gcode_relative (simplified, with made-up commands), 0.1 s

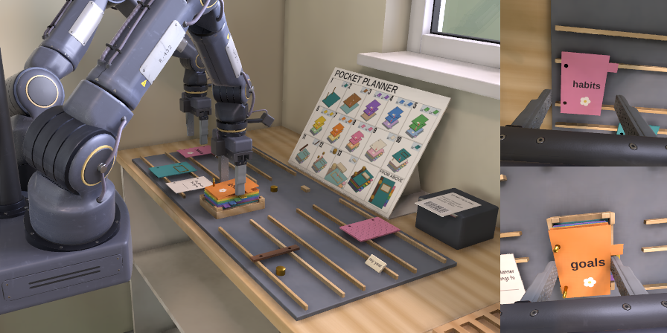R 444 2 67, -1 0 -100, 0 -100 0, 69. L 519 377 67, -1 0 -100, 1 -100 0, 83. Base. Camera -88 -1059 552, 45 82 -35, 88 -48 1

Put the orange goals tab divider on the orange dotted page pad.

T1 G91 G1 X0.0 Y0.0 Z0.0 A0.0 B0.0 C0.0 S61.1
T2 G91 G1 X0.0 Y0.0 Z0.0 A0.0 B0.0 C0.0 S83.5
